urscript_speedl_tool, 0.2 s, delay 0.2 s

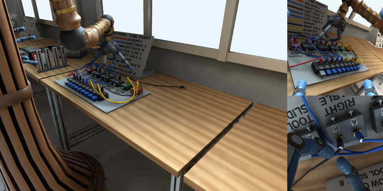R -212 413 1233, 0 100 0, 34 0 94, 11, tips 0 -15 162, 146 0 158, 0 16 162, -144 0 159. L -664 261 1173, 98 -2 19, 5 -95 -32, 195, tips 0 110 179, 110 0 179, 0 -109 179, -109 0 179. Camera 505, 0 44 90, 100 0 0

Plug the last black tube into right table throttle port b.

speedl(in_tool([0.022, 0.006, -0.004, 0.00, 0.00, 0.00]), a=5) # right
rq_move(255) # right
set_thumb([0.000, 0.018, 0.001]) # right
set_index([0.000, 0.000, 0.000]) # right
set_middle([0.000, -0.015, 0.002]) # right
set_ring([0.000, 0.000, 0.000]) # right
speedl(in_tool([0.000, 0.000, 0.000, 0.00, 0.00, 0.00]), a=5) # left
rq_move(0) # left
set_thumb([0.000, 0.000, 0.000]) # left
set_index([0.000, 0.000, 0.000]) # left
set_middle([0.000, 0.000, 0.000]) # left
set_ring([0.000, 0.000, 0.000]) # left
